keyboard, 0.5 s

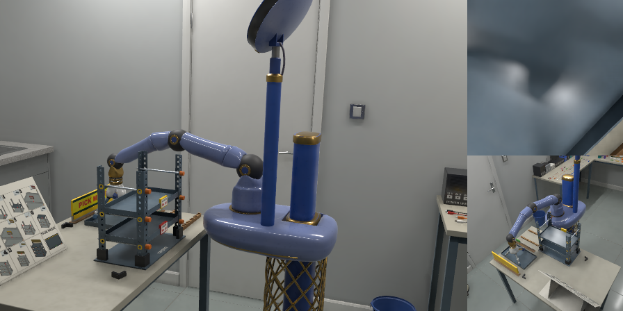R -508 730 2146, 0 100 0, -94 0 33, 142, tips 0 -101 132, 94 51 131, -95 51 132. Base. Camera 738, 1 20 98, 100 -3 0

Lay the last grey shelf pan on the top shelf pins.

> r5 thumb 0 -7 -8 index 2 3 -3 middle -2 3 -5
